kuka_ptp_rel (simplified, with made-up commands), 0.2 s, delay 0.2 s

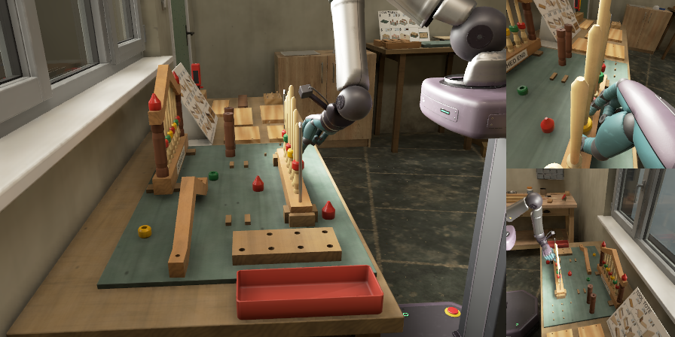R joints 26 60 32 128 61 -79 27, 443 -120 143, 51 -17 -84, -9 -98 15, 19, tips 15 23 124, 15 71 125, 6 44 74, -10 42 64, -22 40 58. Torso joints 731. Base. Camera 583 987 510, -2 -94 -35, -100 3 -3

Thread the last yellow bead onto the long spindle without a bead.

PTP_REL {A1 1.38, A2 -8.24, A3 5.83, A4 3.64, A5 7.20, A6 1.06, A7 -3.25}
SET_little({little_x 0.8, little_y -1.0, little_z 1.5})
